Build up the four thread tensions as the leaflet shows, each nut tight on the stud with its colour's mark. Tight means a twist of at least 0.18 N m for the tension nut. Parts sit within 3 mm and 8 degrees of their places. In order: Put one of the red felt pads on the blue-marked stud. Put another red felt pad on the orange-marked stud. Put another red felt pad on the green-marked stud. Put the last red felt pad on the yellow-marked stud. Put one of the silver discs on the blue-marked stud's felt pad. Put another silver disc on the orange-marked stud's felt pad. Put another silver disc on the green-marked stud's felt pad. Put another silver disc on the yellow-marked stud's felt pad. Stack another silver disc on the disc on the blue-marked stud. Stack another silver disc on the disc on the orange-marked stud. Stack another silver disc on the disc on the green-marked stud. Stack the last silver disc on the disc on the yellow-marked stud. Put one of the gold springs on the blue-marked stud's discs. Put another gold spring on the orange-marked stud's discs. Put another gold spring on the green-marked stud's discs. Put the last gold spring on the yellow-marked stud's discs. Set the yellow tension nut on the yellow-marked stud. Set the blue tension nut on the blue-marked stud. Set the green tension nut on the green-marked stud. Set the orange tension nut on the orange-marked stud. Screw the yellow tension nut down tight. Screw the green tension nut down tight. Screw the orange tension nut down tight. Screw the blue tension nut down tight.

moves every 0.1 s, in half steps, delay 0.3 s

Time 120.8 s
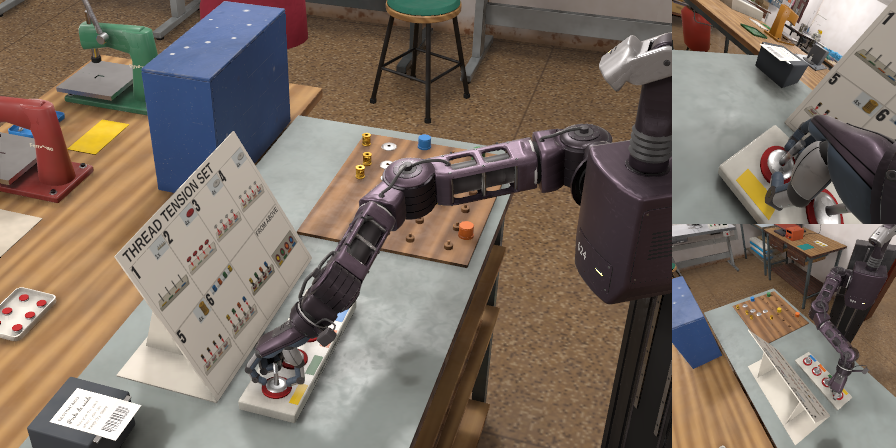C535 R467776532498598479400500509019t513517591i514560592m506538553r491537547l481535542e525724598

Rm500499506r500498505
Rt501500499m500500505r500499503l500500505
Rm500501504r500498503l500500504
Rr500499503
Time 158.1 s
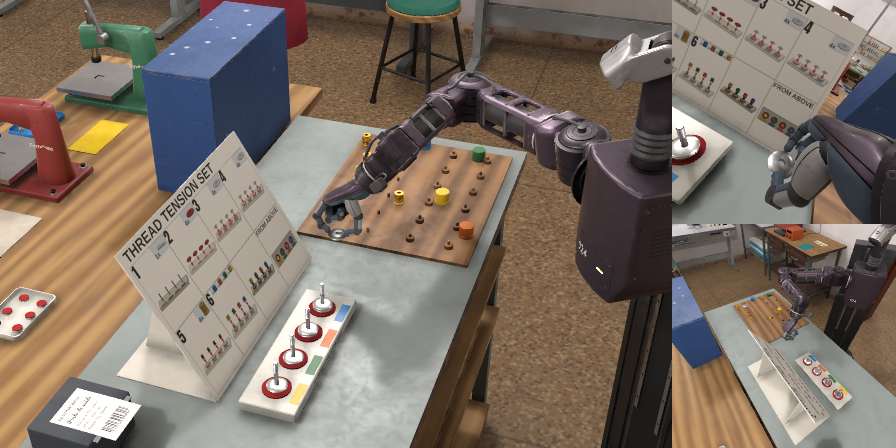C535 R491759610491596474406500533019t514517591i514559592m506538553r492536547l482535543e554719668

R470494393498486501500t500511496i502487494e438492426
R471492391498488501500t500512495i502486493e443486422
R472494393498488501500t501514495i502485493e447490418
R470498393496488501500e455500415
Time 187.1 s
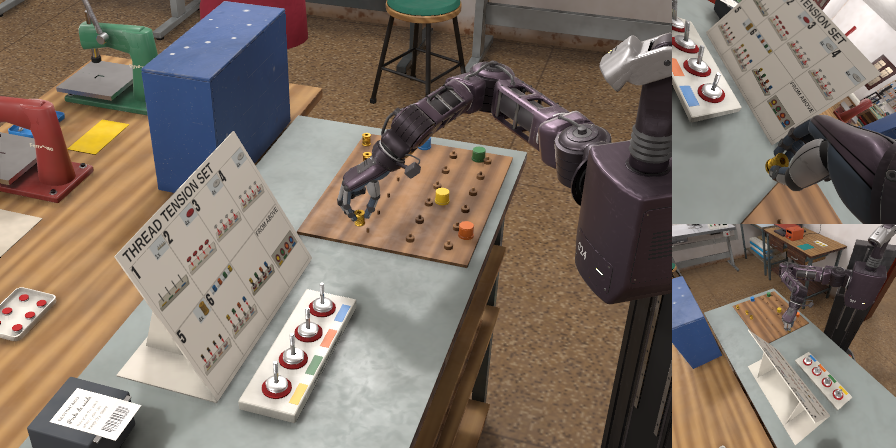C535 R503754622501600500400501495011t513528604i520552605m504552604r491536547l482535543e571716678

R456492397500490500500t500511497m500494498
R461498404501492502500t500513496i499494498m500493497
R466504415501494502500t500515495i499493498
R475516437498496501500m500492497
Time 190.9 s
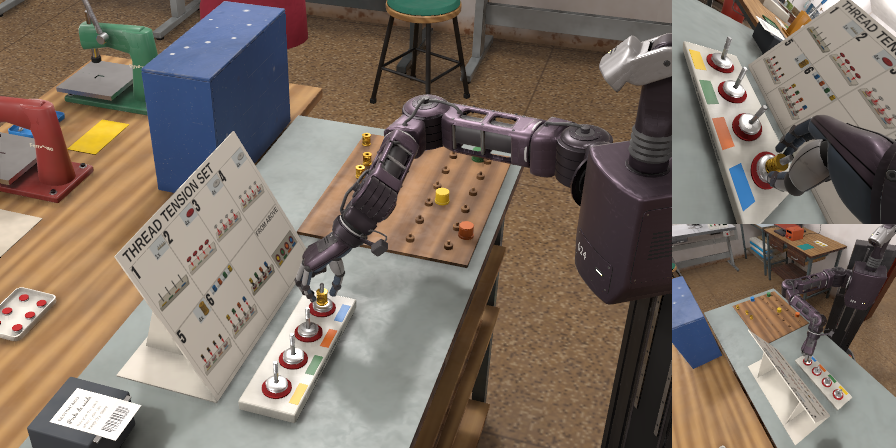C535 R486768583500600500402500483029t512519604i520560605m505561605r492536548l482534544e537719649

Rr500500502
Rl500500501
Rr500500502
Rr500500502
Rl501500501
R502494499
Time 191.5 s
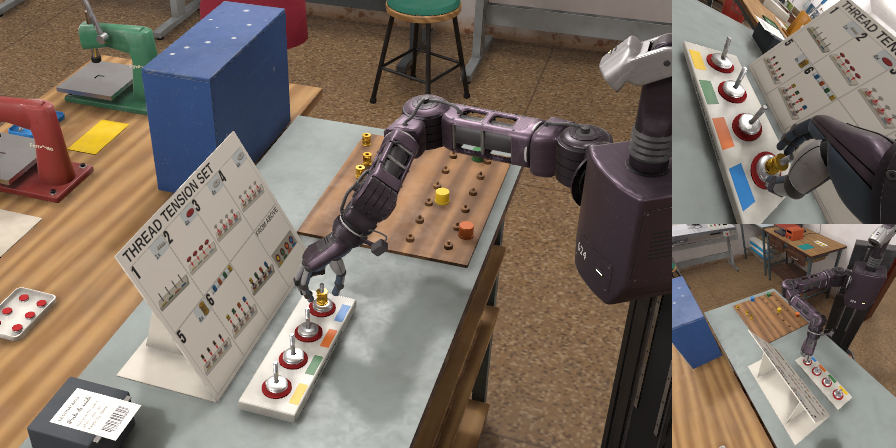C535 R486768583500600500402500483034t512516604i520562605m505563605r492534554l481533549e537719649

R502472499
R503448503
R508438531
R513442566
R518460594
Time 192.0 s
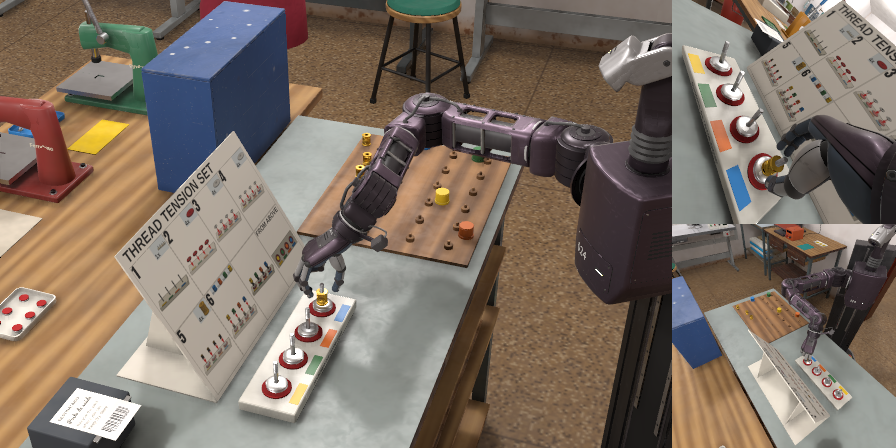C535 R486763583500600500402500483034t512516604i520562605m505563605r492534555l482533550e537717650

R521482606
R521494610502498499500
R521500610
R521504612
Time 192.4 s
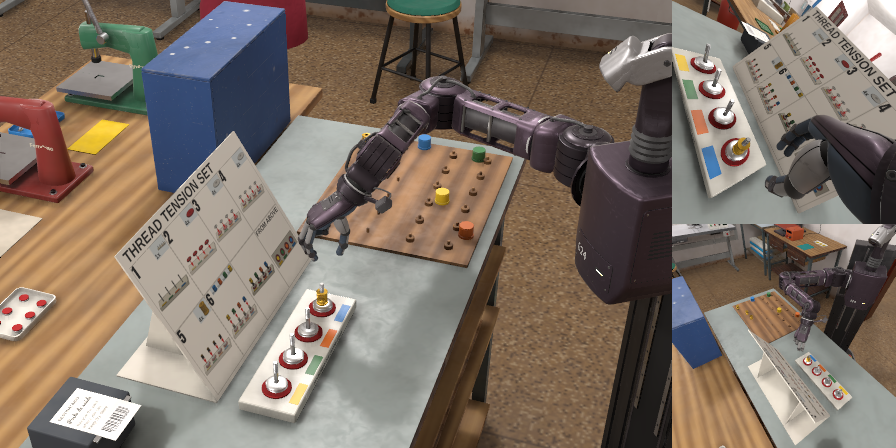C535 R489755598500600499402500483034t512516604i520562605m505563605r492534555l482533550e544714659

R522504614
R520502613500498500500
R519504611
R520504613
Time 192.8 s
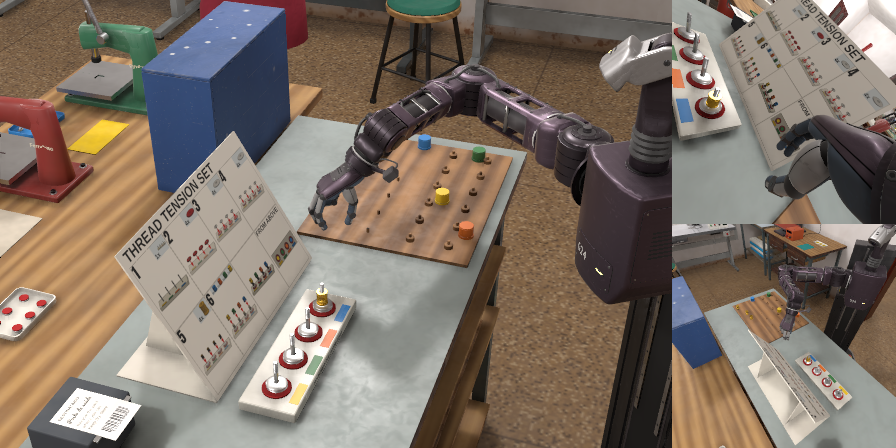C535 R493755622500600500402500482034t512516604i520562605m505563605r492534555l482533550e562715673

R520504613
R520504613e559502517
R521504610
R521502610502498499500
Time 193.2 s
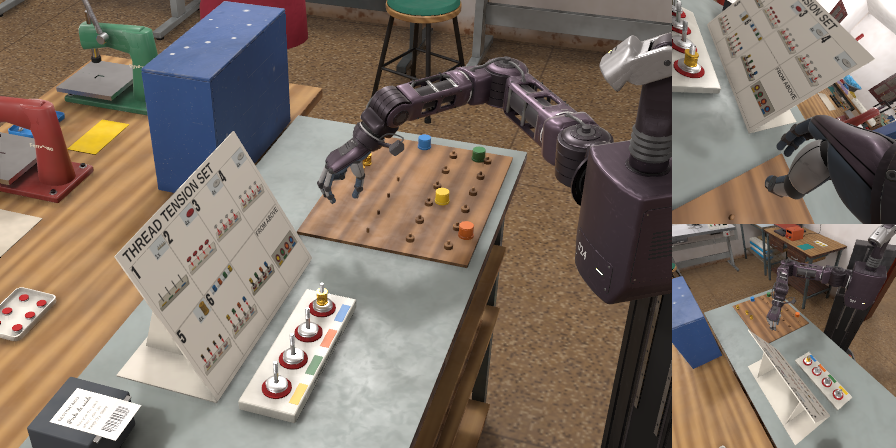C535 R497756647500600500402500481034t512516604i520562605m505563605r492534555l482533550e578715681

R520504613
R520506613
R519510611
R518514603501498502500
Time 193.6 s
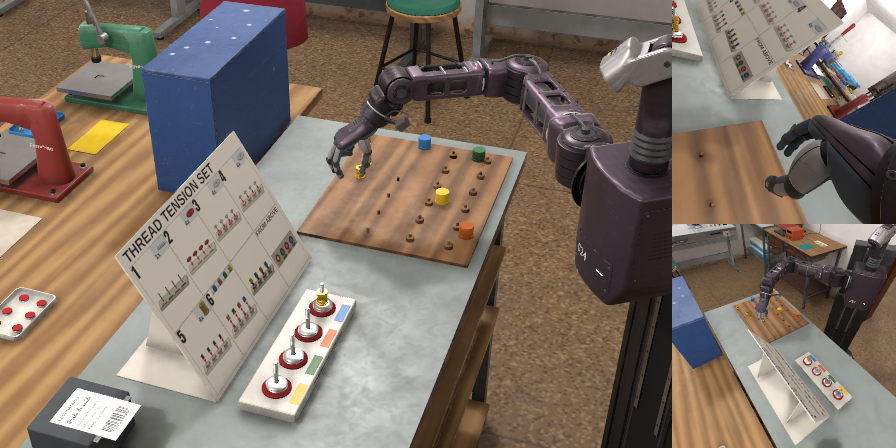C535 R501757671500600500402500480034t512516604i520562605m505563605r492534555l482533550e589715683

R517520590
R511526565
R507528538
R502520516
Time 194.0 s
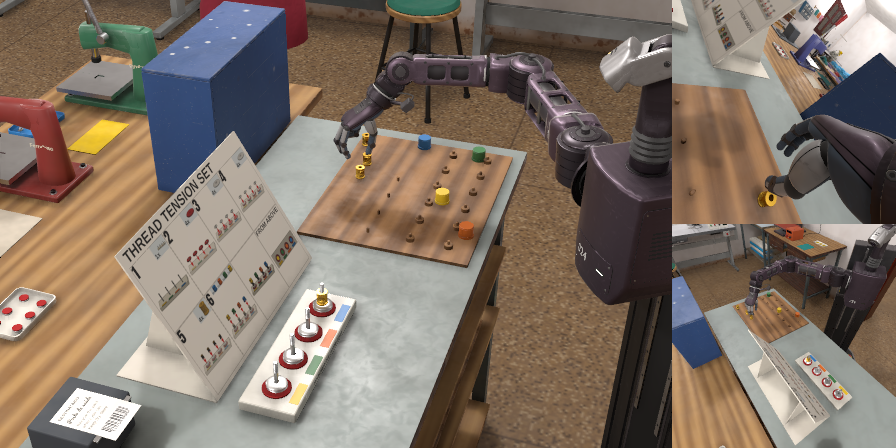C535 R505760694500600499402499479034t512516604i520562605m505563605r492534555l482533550e592715684

R501506504502500499500
hold
hold
hold
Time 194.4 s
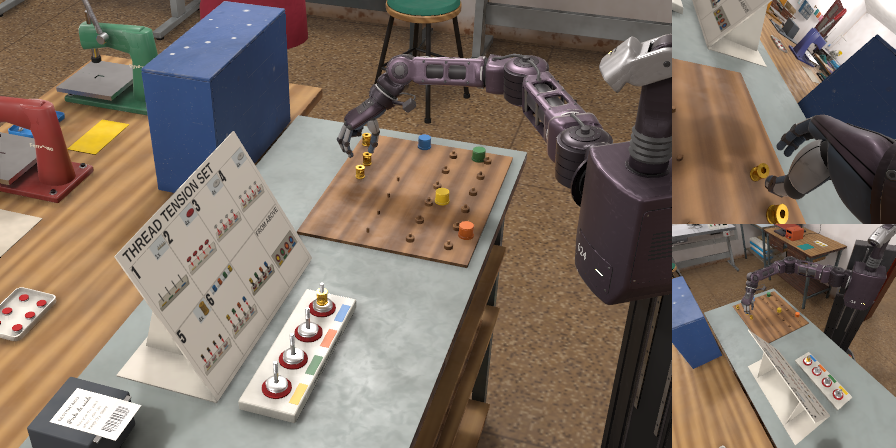C535 R507764702500600500402500479034t512516604i520562605m505563605r492534555l482533550e590715683

hold
R499498496
R498498494
hold
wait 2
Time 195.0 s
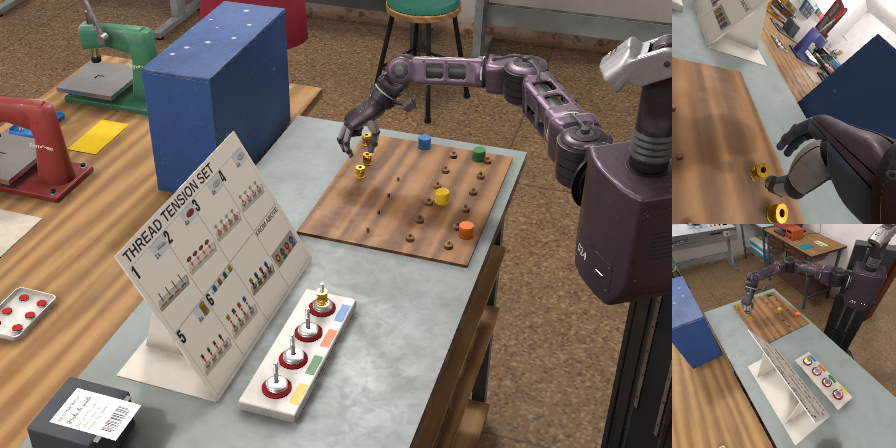C535 R506764702500600500402500479034t512516604i520562605m505563605r492534555l482533550e590715683

R501518497
R503538497
R501544497
R501538497
R501528497
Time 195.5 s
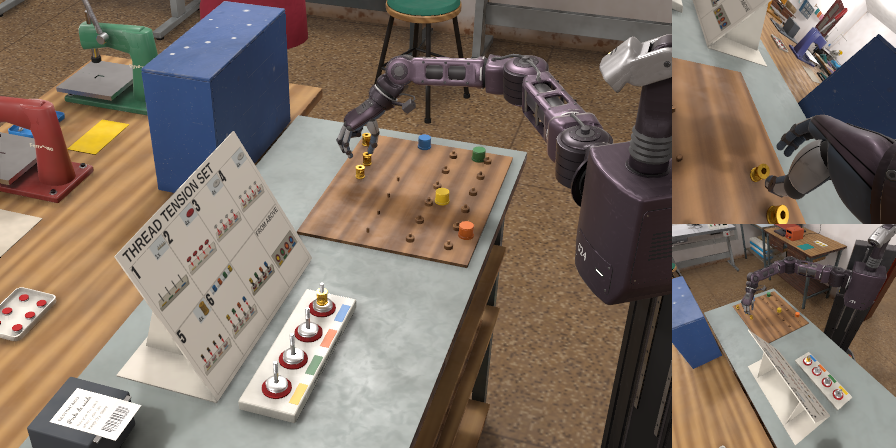C535 R506766702500600500402500479034t512516604i520562605m505563605r492534555l482533550e590715683

R501518497
R501508497
hold
hold
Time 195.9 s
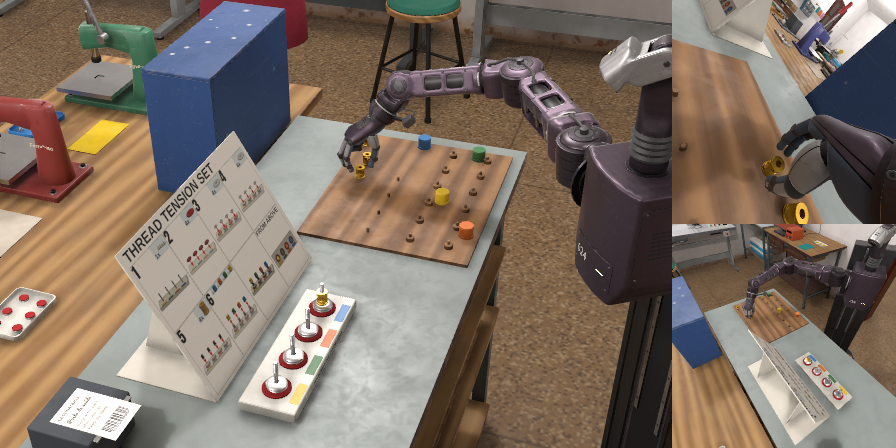C535 R507774702500600500402500479034t512516604i520562605m505563605r492534555l482533550e588716683

Rt500506500i500495500m500495500
Rt500512500i500489500m500489500
Rt500512500i500489500m500489500
Rt500502500i499500500m500499500
Rt501507498i499499499m500498499r500500499l500500499
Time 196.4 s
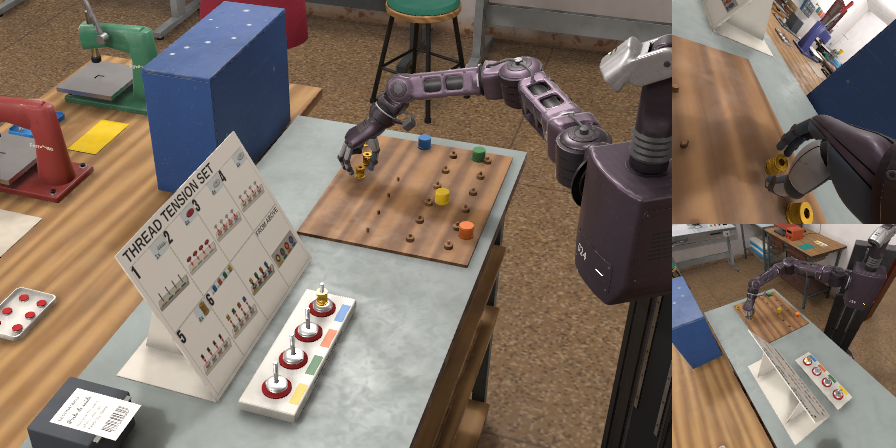C535 R507775702500600500402500479031t512517604i520561605m505561605r492534555l482533550e588716683

Rt502513495i499496498m499494497r500500497l500500498
Rt502516494i499492498m499492497
R499490496t501513495l501500498
R499480498t500510497i499494499r500500498l501500498
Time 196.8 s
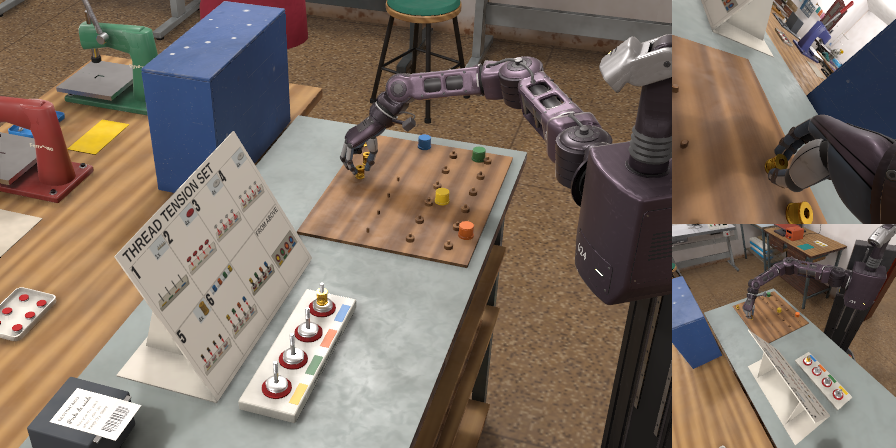C535 R507775702500600500402500479016t513526604i519555605m506555605r492534555l482533550e588716683

R501464497t499507498i500496499m500494498r500500498
R501456497r500500498l500500498
R501468497r500500498l500500498
R501486497r500500498
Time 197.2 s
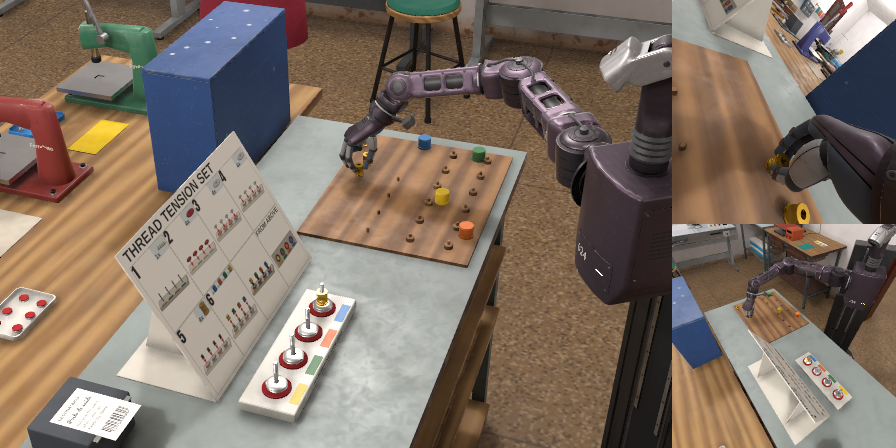C535 R506773702500600500402500479012t513529603i519553605m505554605r492534552l483533547e589716683

hold
Rt500509497i499496499m500493498r500501498l500501498
R500496496
R497480482
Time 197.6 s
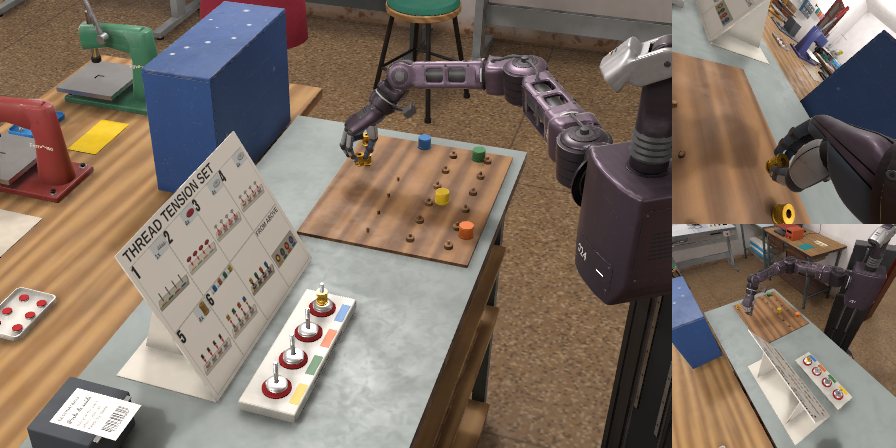C535 R507767702500600500402500479012t512528604i520552605m505554605r492534550l482533545e590715683

R493464462
R488460432
R482466406t500510497r500501499l500501500
R478476392500498500500t501512496i499495498m500493497
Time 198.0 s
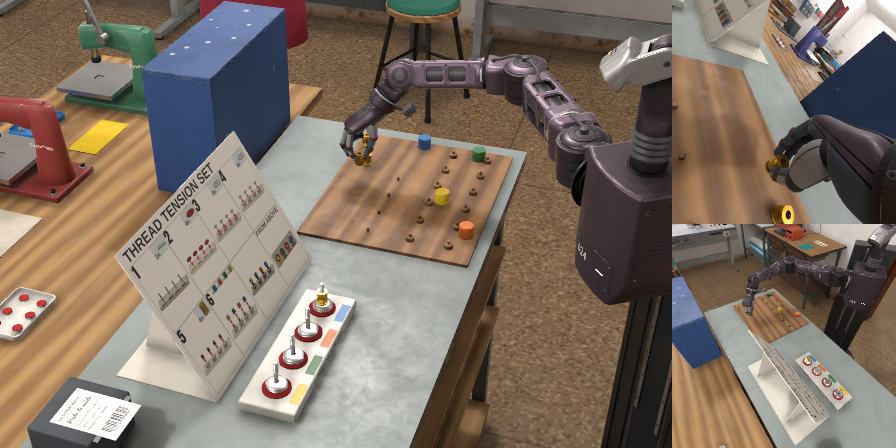C535 R506766700500600500402500479012t512528604i519552605m505553605r492535548l482534543e590715683

R479484388t501514495i499494498m500492496
R478490386t501515495m500491496r499501500
R477492384
R478490386m500492497
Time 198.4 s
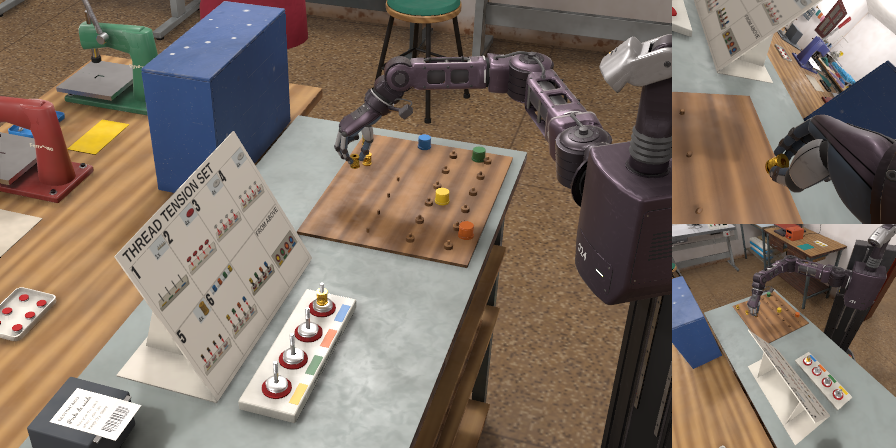C535 R503759683500600501402500479012t512528604i519552605m505553605r492535547l482535543e591714684

R480492385497498499500
R478492386
R478492386500498500500
R478492386500498500500
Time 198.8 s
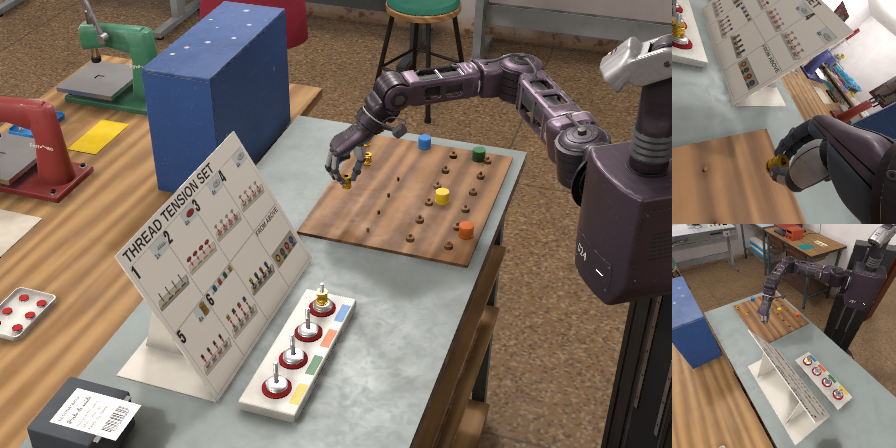C535 R498757659500600501402500478012t512528604i519552604m505553605r491536547l482535543e585714682

R480490385e428506471
R480490385e425502463
R480492385500498500500e422502456
R479494388e423504449
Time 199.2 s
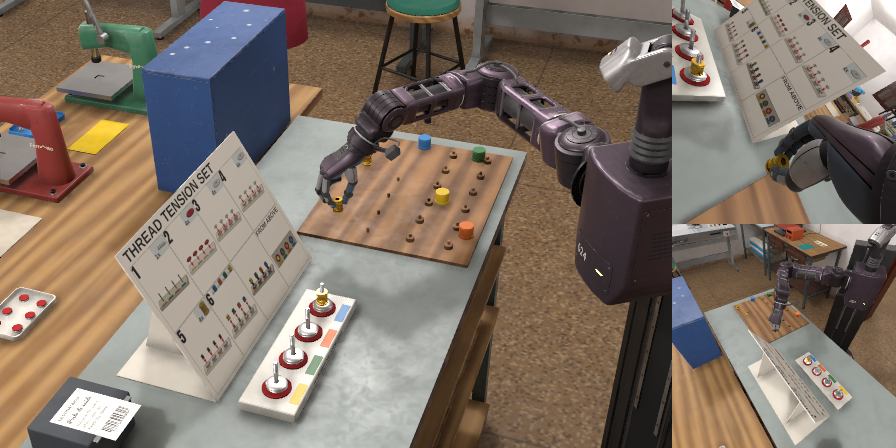C535 R493755632500600500403500477012t512528604i519552604m505553605r491536547l482535543e567716676

R479492388501498502500e425502442
R480490385t500511497i500495499m500492497e426498435
R480492385498498501500t500509497i500496499m500494497
R480494387
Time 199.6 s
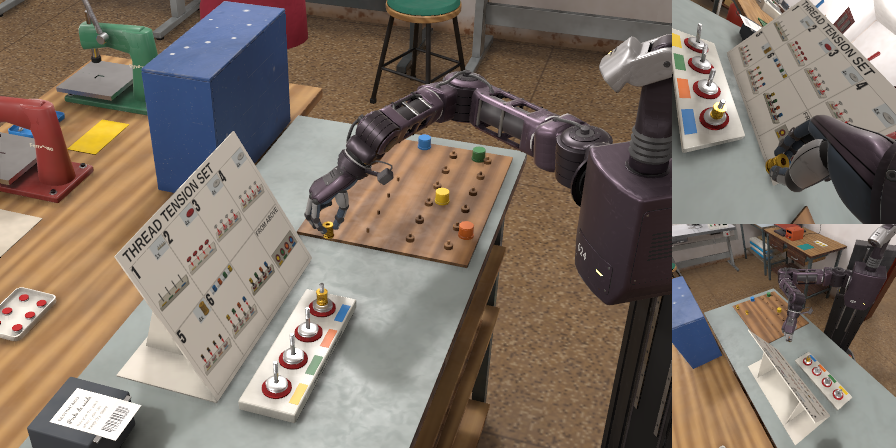C535 R489754611500600500403500476012t512528604i519552604m505553605r491536547l482535543e555717668

R481496389i499497499
R481500393m500494498
R483506405501498502500t500510497
R489516431t500512496i499495498m500493497
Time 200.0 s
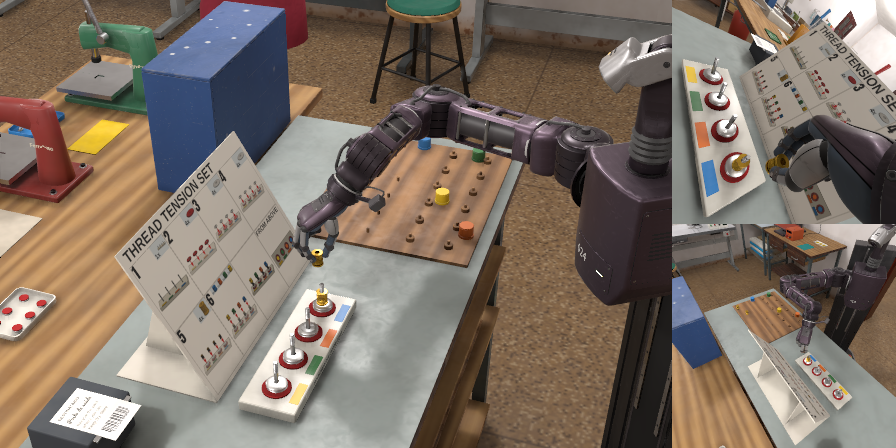C535 R484752587500600500403500475012t512527604i520551605m505553605r491536547l482535543e539717652

R495520457t501514495m499491496
R501514480t501512497m499492497
R502506495t501509498i500497500m499494498
Rm500494498
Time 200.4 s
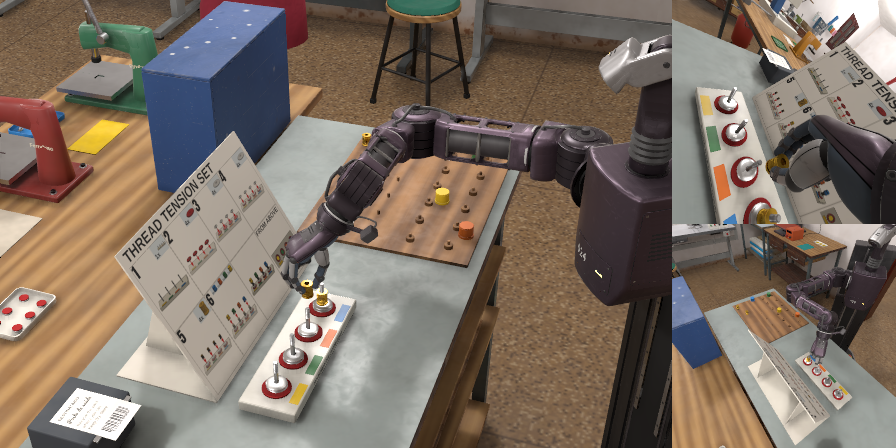C535 R480754568500600500403500474012t512528604i519551604m506554605r491536547l482535543e530718636

Rt501510497
Ri499496499
hold
hold
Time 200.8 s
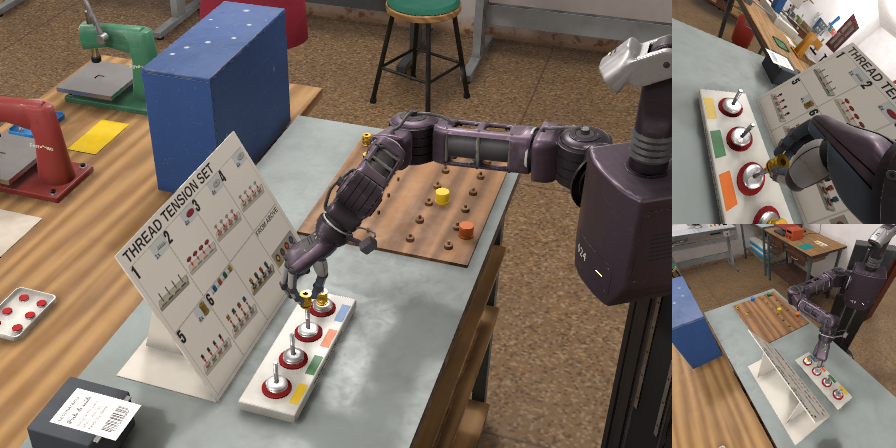C535 R480756565500600500403500474012t512528604i520551605m505553605r491536547l482535543e529719634

R504498500
hold
hold
Re502436499
Re502436499
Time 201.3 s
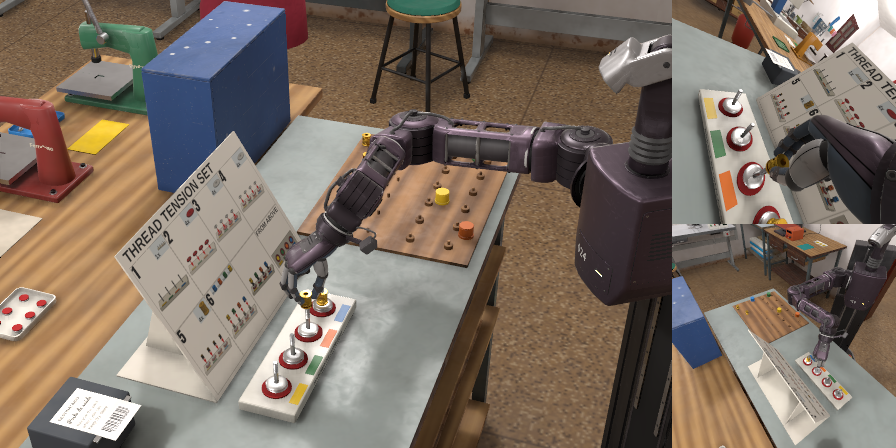C535 R480756565500600500403500474012t512528604i519551605m505553605r491536547l482535543e529719634

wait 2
R503500497
R503504497e501494502
R503510497e501492502
R504512499e501494504
Re499496503
R502502499
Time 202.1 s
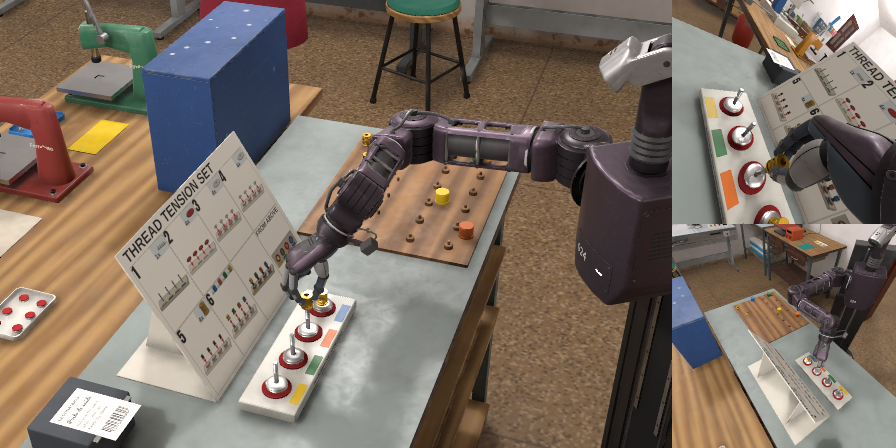C535 R480757565500600500403500474012t512528604i519551605m505553605r491536547l482535543e529719634

hold
hold
R504520499e500492500
R502542499e500492500
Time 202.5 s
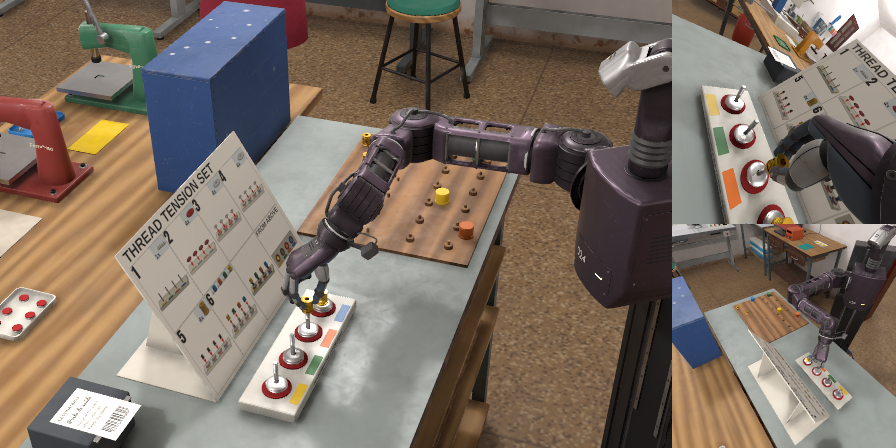C535 R480759565500600500403500474012t512528604i519551605m505553605r491536547l482535543e529718634

R502546499500500500500
R502538499t501508497m500495498
R502520499t500503499i500499499m500498499
Rt500499500i500501500m500501500
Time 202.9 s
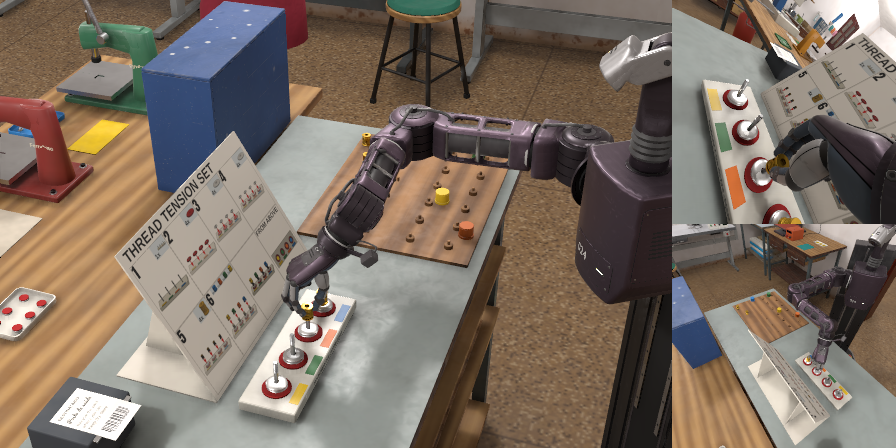C535 R480764565500600500403500474012t512528604i519551605m505553605r491536547l482535543e529717634

Rt500497500i500504500m500503500
Rt500495500i500505500m500505500
Rt500490500i500510500m500510500r500498502l501498502
Ri500508500m500506500r500498503l500499502
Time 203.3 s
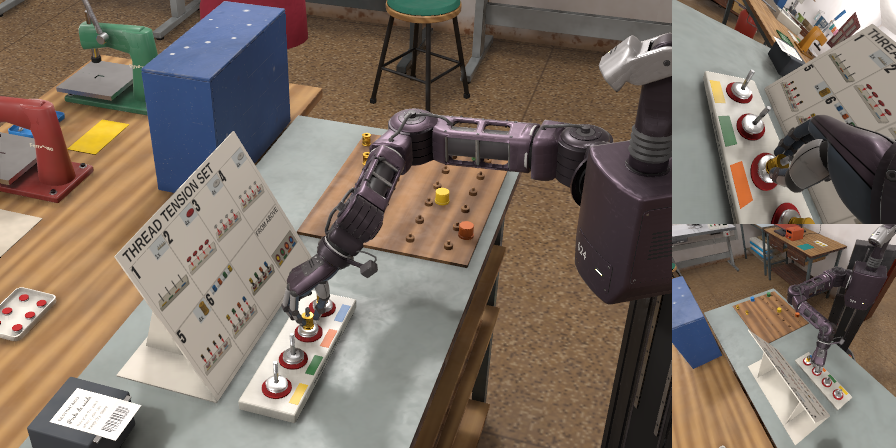C535 R480768565500600500403500474016t512526604i520553605m505555605r491536547l482535543e529719634

Rt501495500i500505500r500499506l500499505
Rr500499505l500499504
Rl500500503
Rr500500502
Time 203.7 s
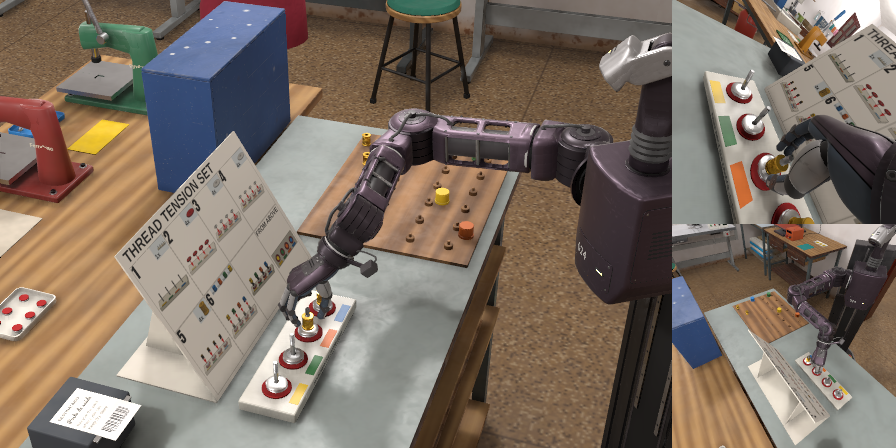C535 R480768565500600500403500474033t512517604i520562605m505563605r491534550l482534545e529719634

Rr500500502l501500501
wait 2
R503474497l500500501
R503448503
R510436530500502500500
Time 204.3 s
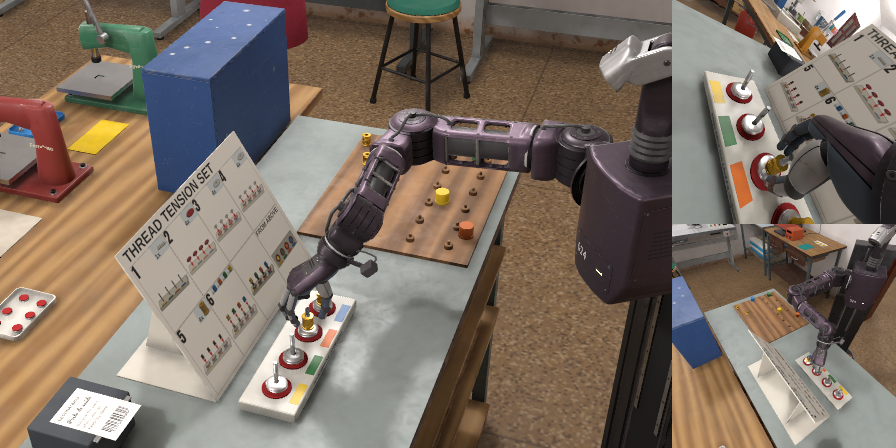C535 R480768565500600500403500474034t513516604i520563605m505563605r491534555l482533549e529719634

R516442562
R520460587500504500500e538462573
R521480601e551466583
R524492607502504499500
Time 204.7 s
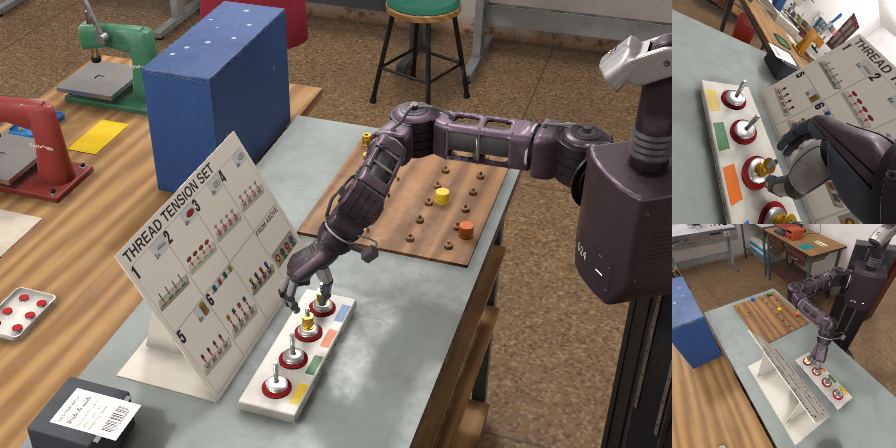C535 R481760568500600500403500475034t513516604i520563605m505563605r491534556l482533550e530715637

R524500609502506499500
R524500609500506500500
R524502609499504498500
R524502609499506498500
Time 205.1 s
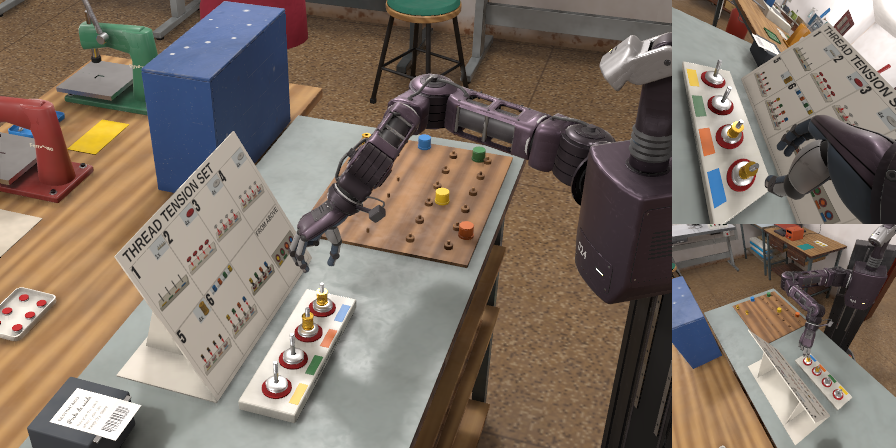C535 R485754589500600500403500477034t513516604i520563605m505563605r491534556l482533550e541710654

R524502609502506499500
R524502609502506499500
R522502608502506499500
R522504608500506500500
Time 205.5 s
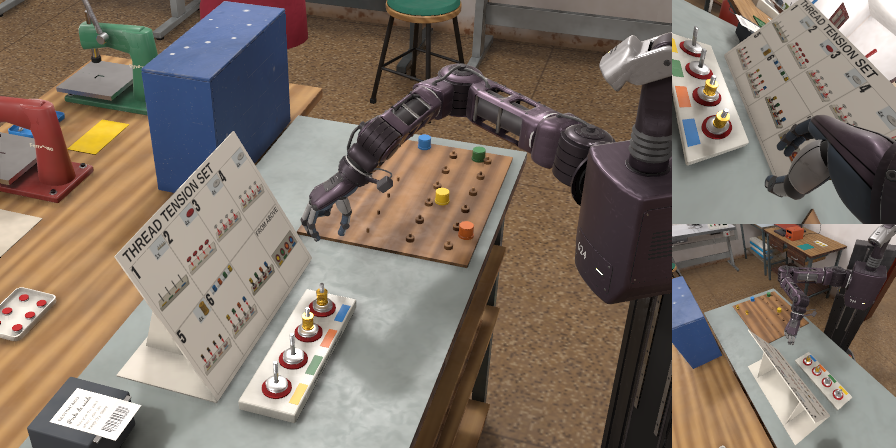C535 R490755615500600499402500482034t513516604i520563605m505563605r491534556l482533550e560713672

R524504607500506500500
R524502609500506500500
R524502607502506499500
R522502608502506499500
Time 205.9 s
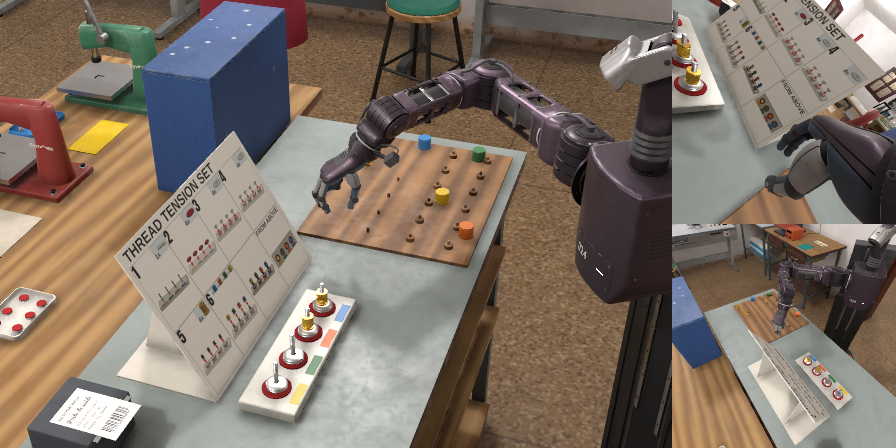C535 R494755636500600500401500485034t513516604i520563605m505563605r491534556l482533550e573714679

R522502610500506500500
R522502610500506500500
R522502608502506499500
R521502606502506499500
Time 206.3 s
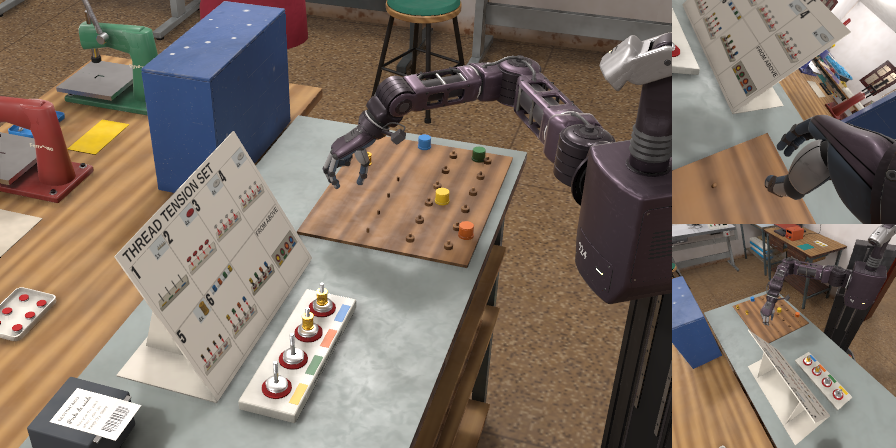C535 R499756660500600500401500490034t513516604i520563605m505563605r491534556l482533550e586715683

R522504608
R524506607501504502500
R523508605503506501500
R521512599502506499500
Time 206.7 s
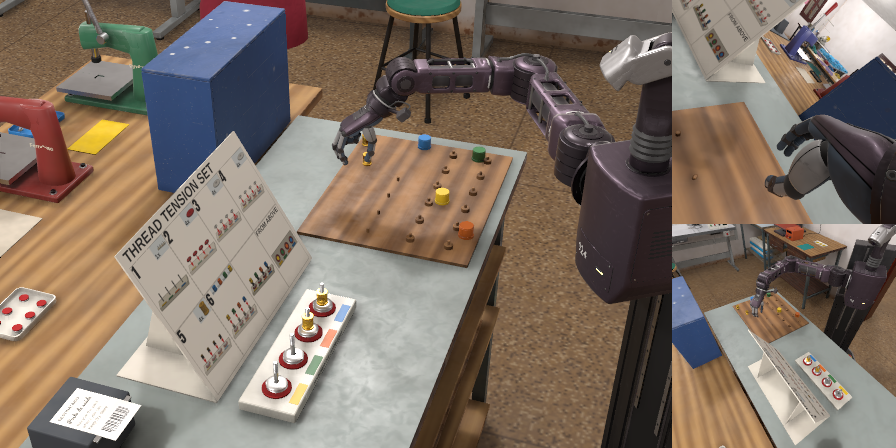C535 R504757683500600500400500494034t513516604i520563605m505563605r491534556l482533550e594715684

R517520586
R512526562502502499500
R508528536
R504518516
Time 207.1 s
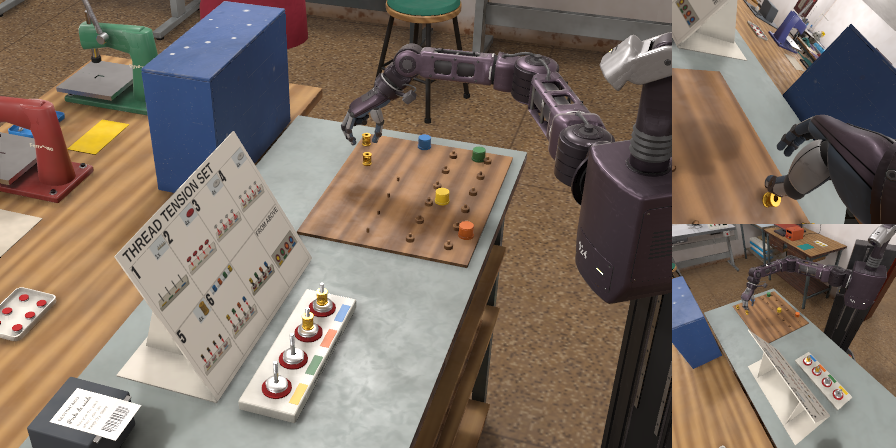C535 R510759709500600499400500497034t513516604i520563605m505563605r491534556l482533550e592716684

hold
hold
Re502512499
hold
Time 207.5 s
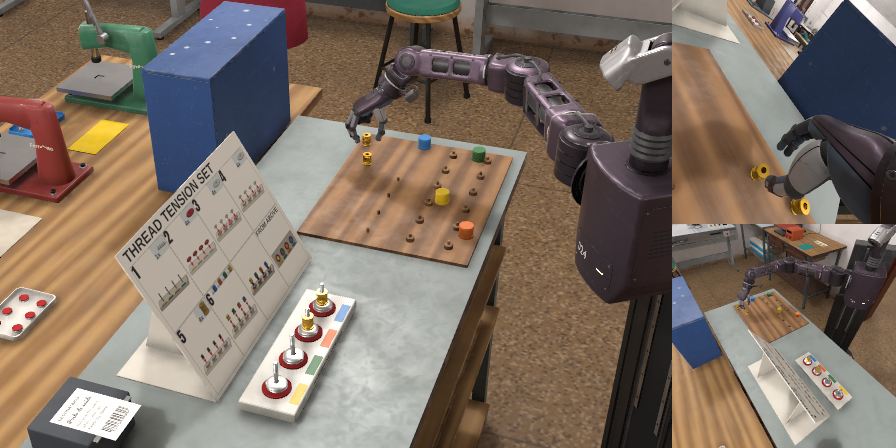C535 R511764716500600500400500498034t513516604i520563605m505563605r491534556l482533550e590716683

hold
R500518496
R500538494
R500544494
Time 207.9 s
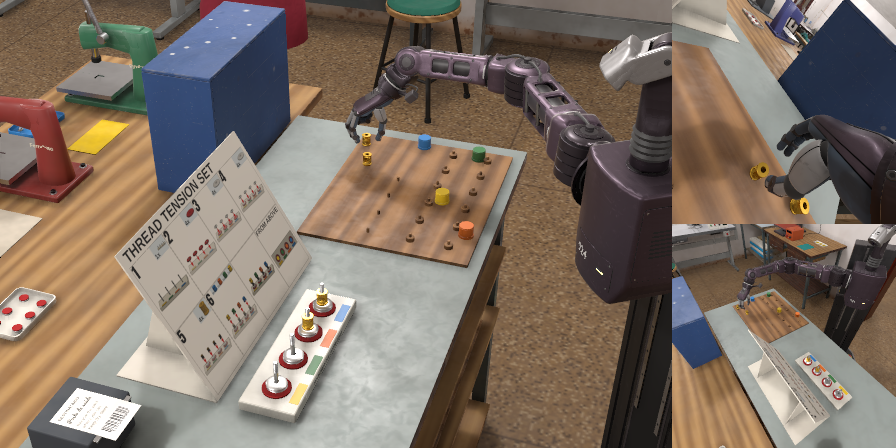C535 R511764716500600500400500498034t513516604i520563605m505563605r491534556l482533550e590716683

R501538497
R501528497
R501518497e495510498
R499508498e497508497
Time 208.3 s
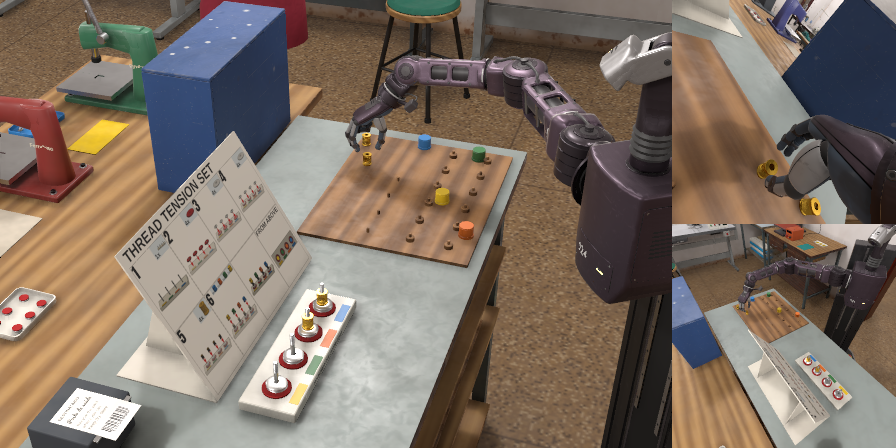C535 R511771716500600500400500498034t513516604i520563605m505563605r491534556l482533550e590717683

Re495506498
R500498496
Rt500505500i500495500m500494500
Rt500511500i500489500m500488500
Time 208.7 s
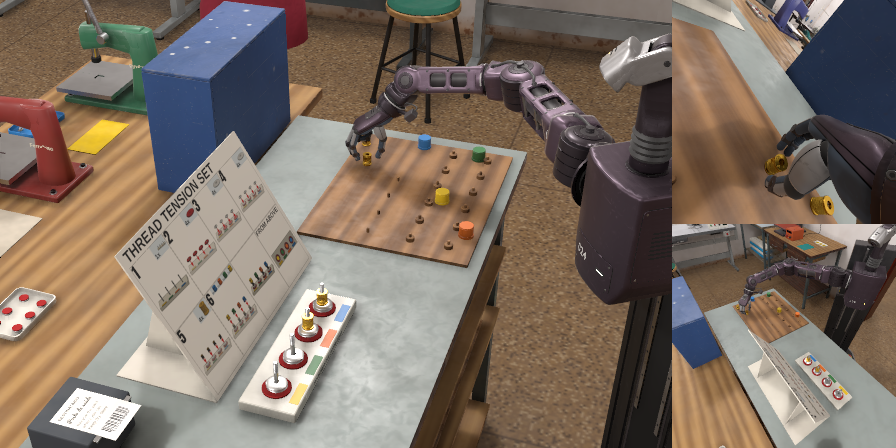C535 R511775716500600500400500498034t513516604i520563605m505563605r491534556l482533550e589718683

Rt500511500i500489500m500488500
Rt500502500i500499500m500499500
Rt500506498i500498499m500498498r500500499l500500499
Rt501513496i499496498m499494497r500500497l500500498
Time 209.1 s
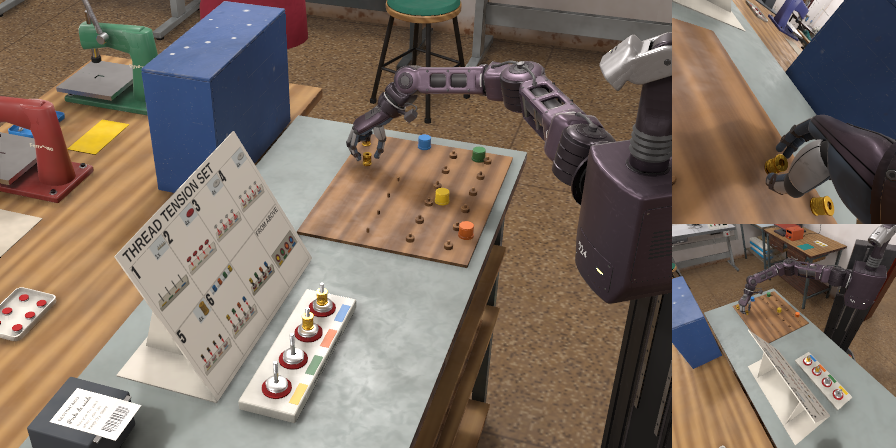C535 R511775716500600500400500498019t513523604i520555605m506555605r491534556l482533550e589719683

Rt501516495i499493498m499492497l501500498
R501490497t501514495l501500498
R501478497t501514495i499493498m500492497r500500498l501500498
R500464496t501511497r500500498
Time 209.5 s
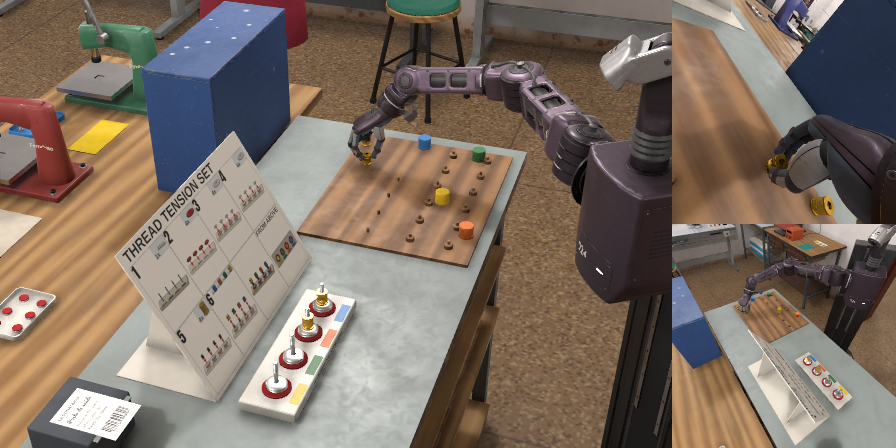C535 R511775716500600500400500498014t513527604i520553605m505553605r491534554l482533549e589719683

R500456496t500508498i499495499m500494498r500500498l500500498
R501468497r500500498l500500498
Rr500500498
R499498498500502500500t500510497i500496499r500501498l500501498
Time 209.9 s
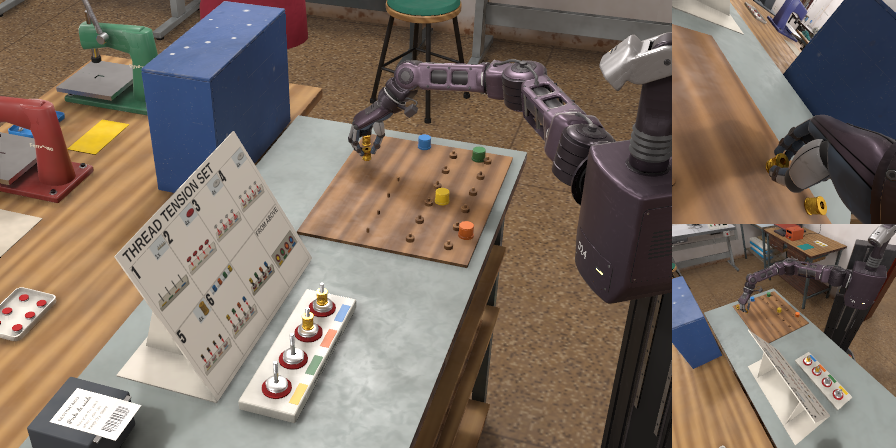C535 R511771716500600500400500498013t513528604i520553605m505553605r491533552l482533547e590718683

hold
hold
Rr500501499l500501499
hold
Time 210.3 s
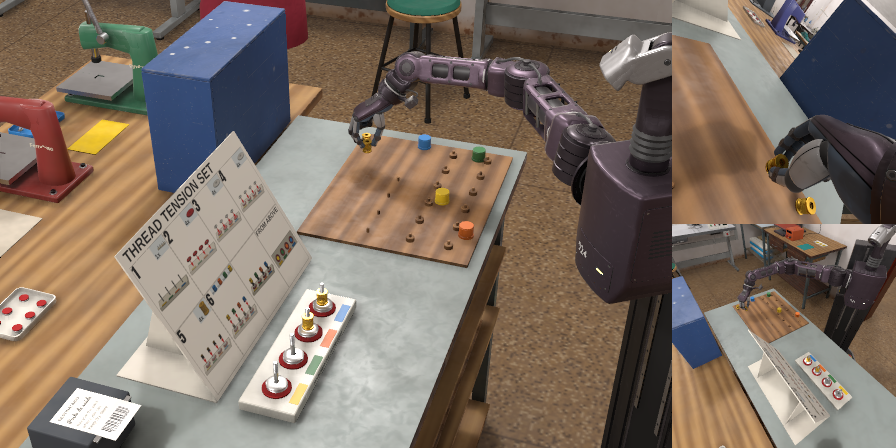C535 R511767716500600500400500499013t513527604i519552605m505553605r492533549l482534545e590718683

R499498496
R498498494
Rr500501499
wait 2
R497480482500498500500
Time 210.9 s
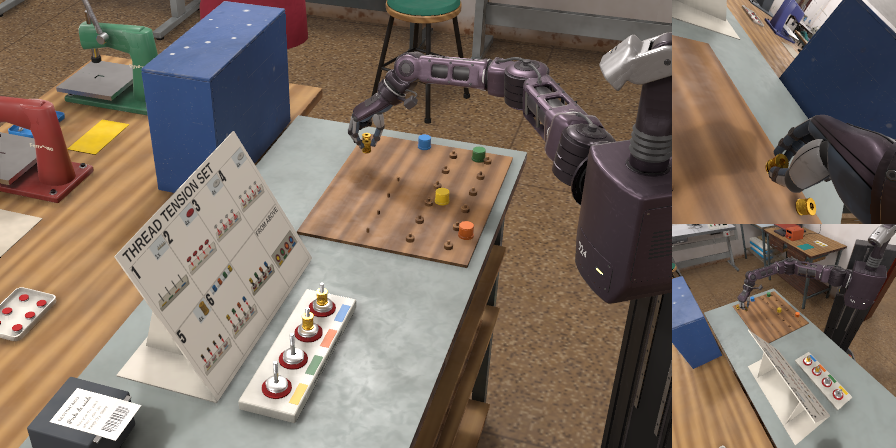C535 R511767716500600500400500499013t513527604i520552605m505553605r492535548l482535543e590718683

R493462462
R486460432
R481468409500498500500t500512496i499495498
R477478395t500513495i499494498m500493497
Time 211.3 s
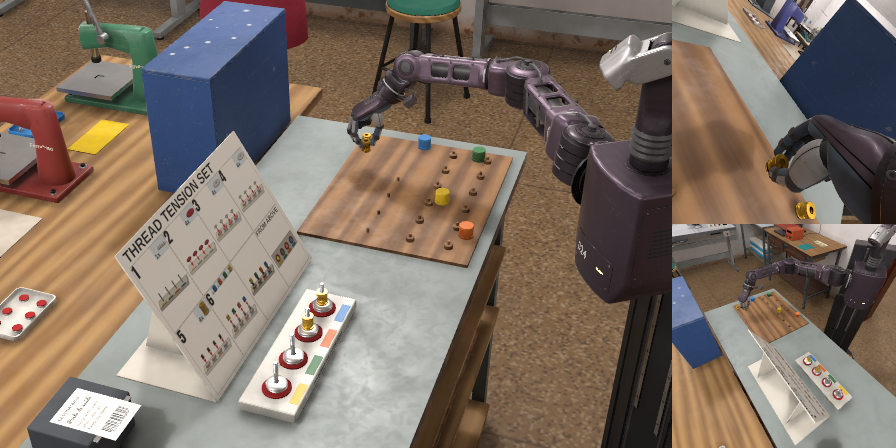C535 R510765713500600500400500498013t513527604i520552605m505553605r492536547l482535543e591718683

R478484390500498500500t501515495m500492497
R477490389498496501500
R477492389
R475492389498496501500i498494498
